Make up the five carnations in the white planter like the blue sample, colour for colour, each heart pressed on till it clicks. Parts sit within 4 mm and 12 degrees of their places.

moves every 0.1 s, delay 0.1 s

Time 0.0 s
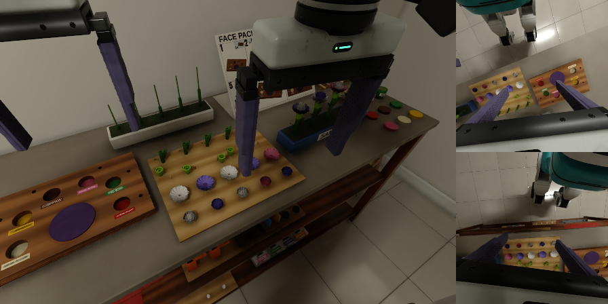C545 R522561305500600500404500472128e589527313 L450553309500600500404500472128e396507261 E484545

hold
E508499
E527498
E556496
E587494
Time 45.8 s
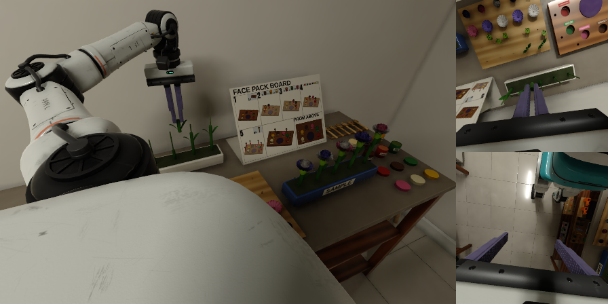C539 R576564214500600500464500593128e590530148 L459594407501600500402501478010e423543343 E569539

L484508514501508501500
L492514508
L498513503501501500500
L500508500
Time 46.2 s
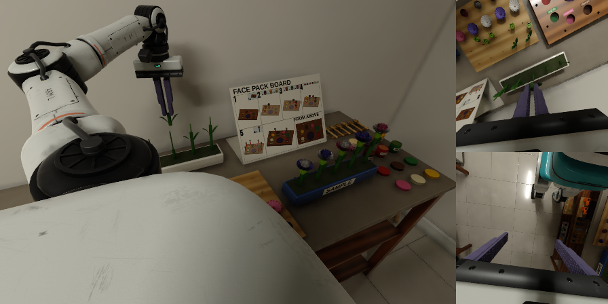C539 R576563213500600500464500593128e590529148 L451594413500600499400500491010e424539344 E569539

hold
L500500500
hold
hold
L499502499
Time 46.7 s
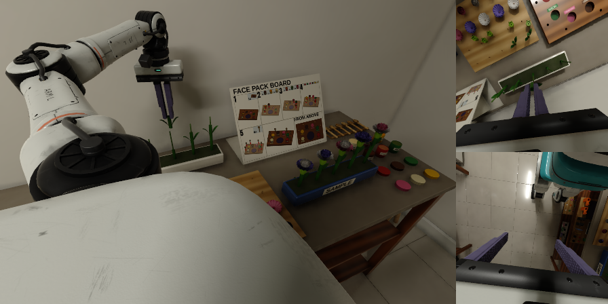C539 R576563214500600500464500593128e590529148 L451596413500600500400500491010e424539344 E569539

L498504497
L498506498
L500507499
L501508500
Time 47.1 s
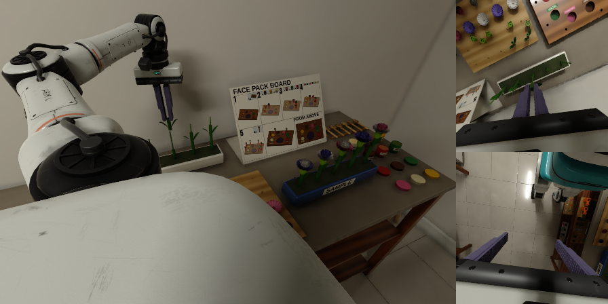C539 R576563214500600500464500593128e590529148 L450599412500600500400500491010e423539343 E569539

L500508499
hold
hold
hold
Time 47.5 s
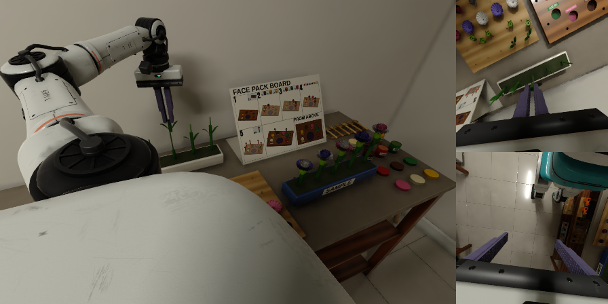C539 R576563214500600500464500593128e590529148 L450599412500600501400501491010e422539343 E569539

L499503500
L499500500
L499497500
L500494500
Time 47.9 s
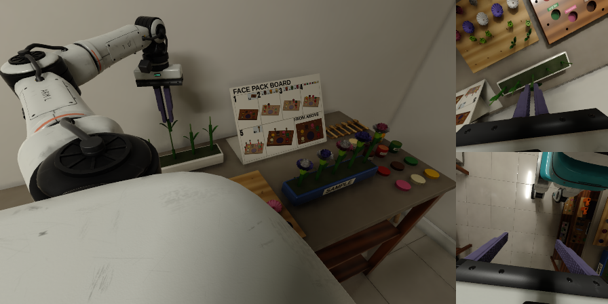C539 R576563213500600500464500593128e590529148 L450599412500600500400500491010e422539342 E569539

hold
L500498500
hold
hold
L500501500
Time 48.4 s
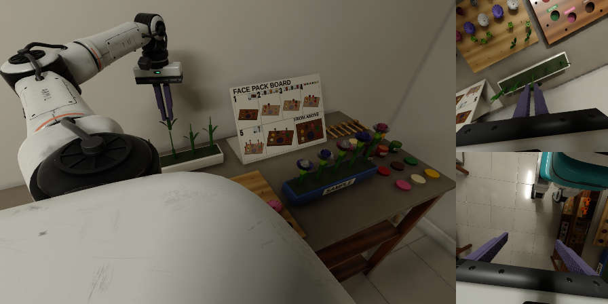C539 R576563214500600500464500593128e590529148 L450597412500600500400500491010e423538343 E569539

L500502501
L500503501
L500505500
L500507500
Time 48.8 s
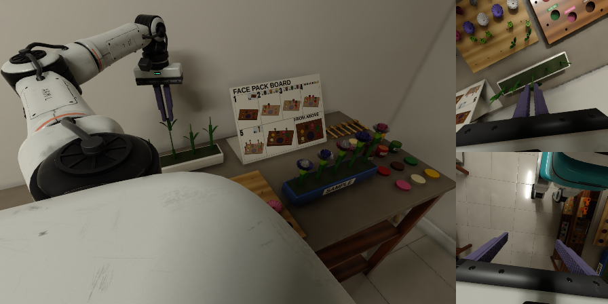C539 R576563214500600500464500593128e590529148 L450599412500600500400500491010e423539343 E569539

L500507500
L500507500
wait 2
L500504500
L499500501
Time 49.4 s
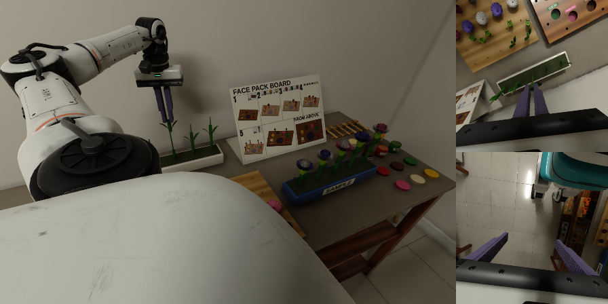C539 R576563214500600500464500593128e590529148 L450599413500600501400500491010e422539343 E569539

L499497501
L500495500
L500496499
L500498500
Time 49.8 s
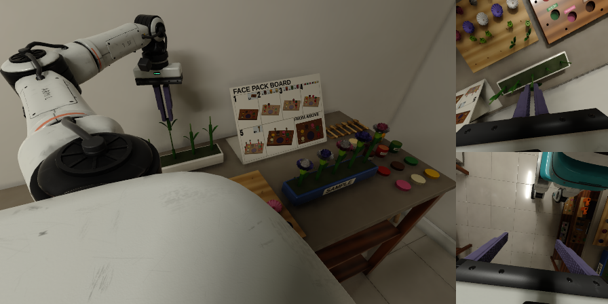C539 R576563213500600500464500593128e590529148 L450598412500600500400500491010e423538343 E569539

hold
hold
L501501500
L502502501
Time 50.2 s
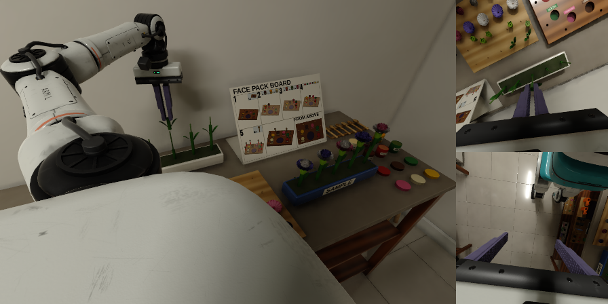C539 R576563214500600500464500593128e590529148 L450597412500600500400500491010e423538343 E569539

L502503501
L501504500
L500505499
L499507499
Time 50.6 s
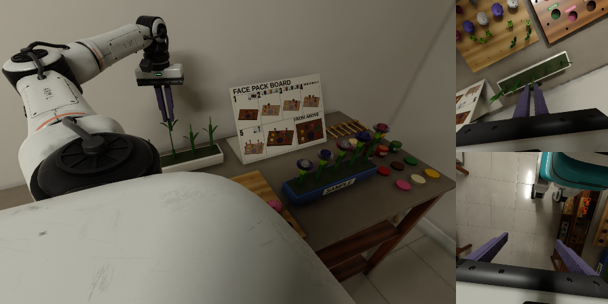C539 R576563214500600500464500593128e590529148 L451599413500600500400500491010e423538343 E569539

hold
hold
hold
L500503501
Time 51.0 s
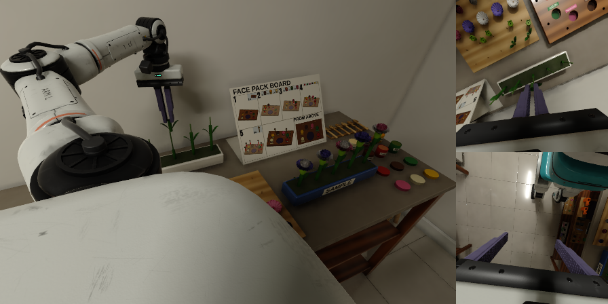C539 R576563214500600500464500593128e590529148 L451599413500600501400500491010e423538343 E569539

L500500500
L500496501e501504501
L500494501e502503502
L500496500
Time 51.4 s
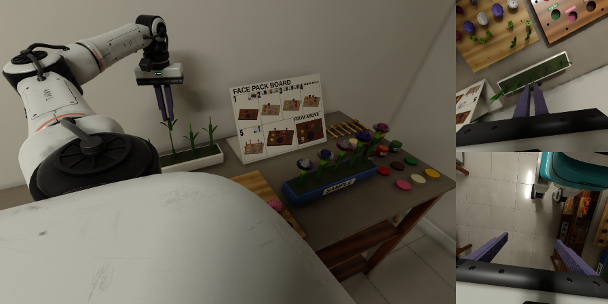C539 R576563213500600500464500593128e590529148 L451597413500600500400500491010e423539343 E569539

hold
hold
hold
L496500499
L493500498
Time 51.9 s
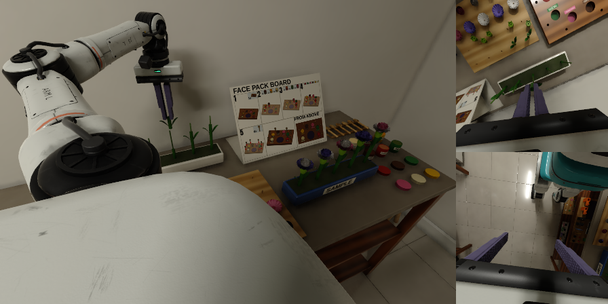C539 R576562214500600500464500593128e590529148 L451597413500600500400500491010e423538343 E569539

L495503499
L499506500
L500508500
L500508500
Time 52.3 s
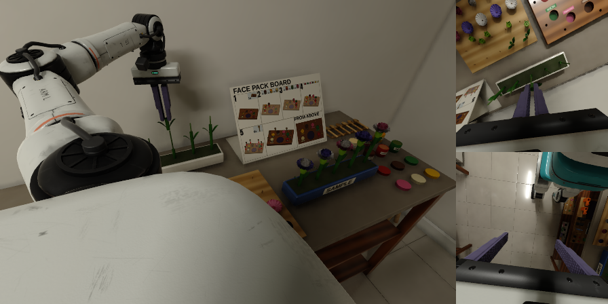C539 R576562214500600500464500593128e590529148 L449598412500600500400500491010e422538342 E569539

L500507500
hold
hold
L500504500
L500500500
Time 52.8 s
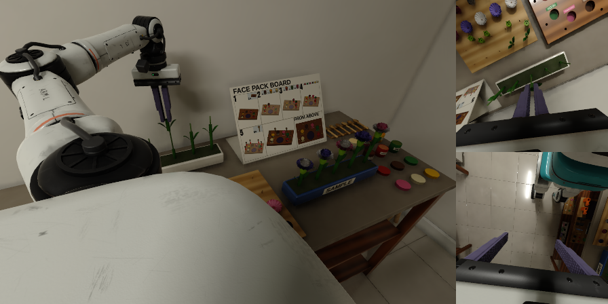C539 R576563214500600500464500593128e590529148 L449598412500600501400500491010e422538343 E569539

L500497500
L500495500
hold
hold
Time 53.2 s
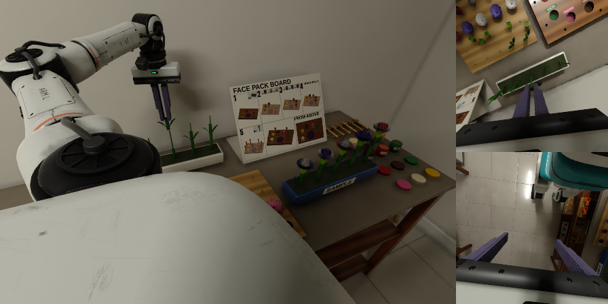C539 R576562213500600500464500593128e590529148 L449597412500600500400500491010e422538342 E569539

hold
L502500500
L504500499
L503502500
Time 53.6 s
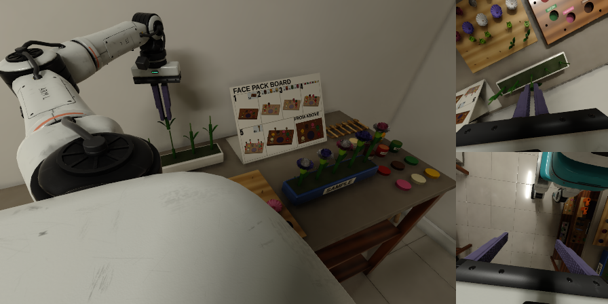C539 R576562214500600500464500593128e590529148 L450597412500600500400500491010e422538342 E569539

L501504501
L500506500
L500506499
L500505499
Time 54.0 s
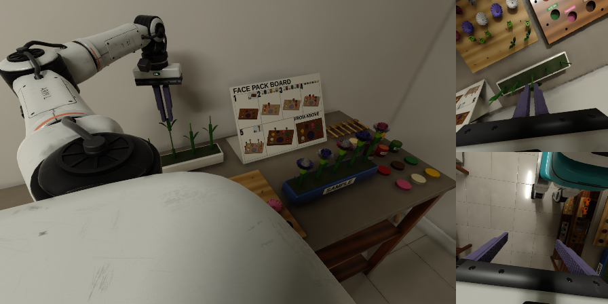C539 R576562214500600500464500593128e590529148 L450598412500600500400500492010e422538343 E569539

hold
hold
L500501500
L500497499
L500493499
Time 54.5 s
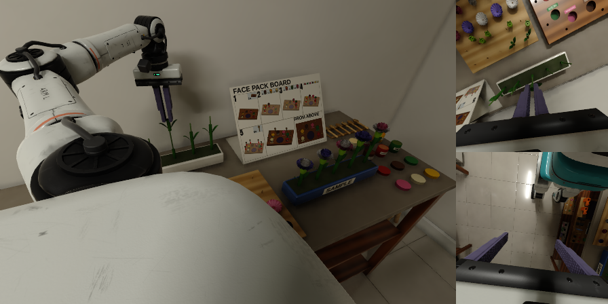C539 R576563214500600500464500593128e590529148 L450598412500600500400500491010e422538342 E569539

L500492499
L500495500
hold
hold
